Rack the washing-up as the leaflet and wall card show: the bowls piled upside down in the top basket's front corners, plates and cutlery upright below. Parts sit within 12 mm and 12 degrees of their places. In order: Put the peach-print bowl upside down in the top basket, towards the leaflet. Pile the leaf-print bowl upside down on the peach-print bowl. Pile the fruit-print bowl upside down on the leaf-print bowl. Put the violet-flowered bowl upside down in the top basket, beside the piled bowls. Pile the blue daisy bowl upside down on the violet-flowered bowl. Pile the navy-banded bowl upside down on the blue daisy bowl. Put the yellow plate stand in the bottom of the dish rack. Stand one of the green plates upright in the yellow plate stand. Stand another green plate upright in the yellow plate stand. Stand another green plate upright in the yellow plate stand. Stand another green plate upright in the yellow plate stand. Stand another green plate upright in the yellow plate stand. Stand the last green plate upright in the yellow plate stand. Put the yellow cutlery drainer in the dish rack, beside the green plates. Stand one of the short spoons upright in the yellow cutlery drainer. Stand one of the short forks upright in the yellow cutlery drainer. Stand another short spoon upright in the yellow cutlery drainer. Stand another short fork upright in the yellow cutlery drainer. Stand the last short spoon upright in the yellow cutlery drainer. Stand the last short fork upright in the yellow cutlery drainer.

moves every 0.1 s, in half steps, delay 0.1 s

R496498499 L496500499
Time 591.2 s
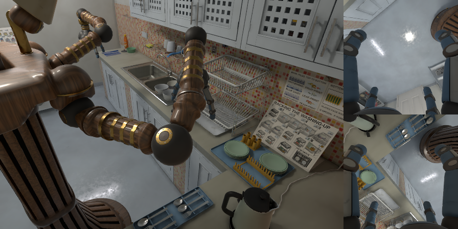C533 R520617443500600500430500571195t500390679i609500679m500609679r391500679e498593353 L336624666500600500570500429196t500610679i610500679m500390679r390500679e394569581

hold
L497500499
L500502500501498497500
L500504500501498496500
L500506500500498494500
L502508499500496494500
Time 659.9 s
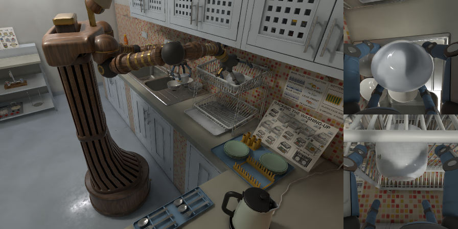C533 R610634592566562542499445584192t500392679i609500679m500604679r397500679e496572483 L522692713523595480465489407130t500577679i572499679m500428679r423500679e407645753

R463458475516500479500t500504500 L483454476478512474500
R456464471514500480500 L482454473478512474500
R447470466511500483500 L483454472478512474500
R441476462508500487500e461536440 L485454471478514474500e464544488
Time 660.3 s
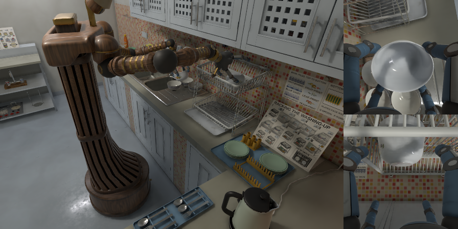C533 R600625586574548547491438578189t500396679i610500679m500604679r396500679e488579468 L519682707538584462454482413130t500577679i572499679m500428679r423500679e395655753

R439482461507498489500e458532443 L486456473478514474500e467542486
R437490461506498494500e456530448 L489456474475512473500e472546481
R434496460505500496500e453522451 L489456474475512473500
R436496457e450510456 L487454475478514474500
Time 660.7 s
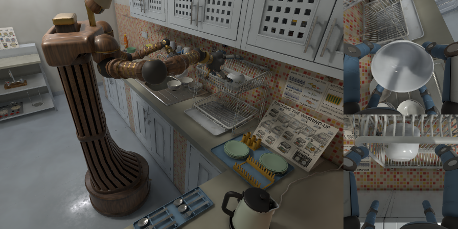C533 R586622577577541549487435575189t500396679i610500679m500604679r396500679e476584455 L517671700550567445441479422130t500577679i572499679m499428679r423500679e387666749

R438494459 L487456475478514474500
R437492461i498500500 L487456475478512474500i476502496m501524496r525500497
R435494462497500503500i497500500 L487458475478512474500
R451494471i496500500 L487456475477512472500
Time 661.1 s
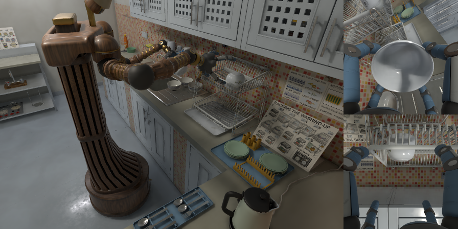C533 R573621568577541549487436575189t500396679i608500679m500604679r396500679e463583446 L515661694555546430430480432130t500577679i572499679m500428679r423500679e384676742

R477498489i496500500 L487454475477512472500
R496502499 L489456474478514474500
Ri499500500 L491458476478514474500e509536465
L491458476477514472500e510534464
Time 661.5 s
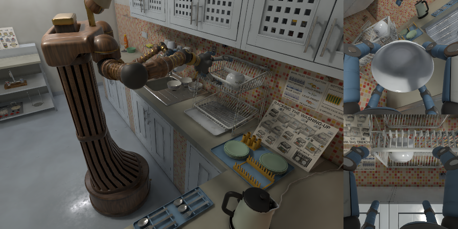C533 R570621567577542549487436576189t500396679i604500679m500604679r396500679e461582445 L513651688554523419420485442130t500578679i572500679m500428679r423500679e384685734

L489456474477512472500
L488456472478512474500
L490454472478514474500
L490454472477514472500
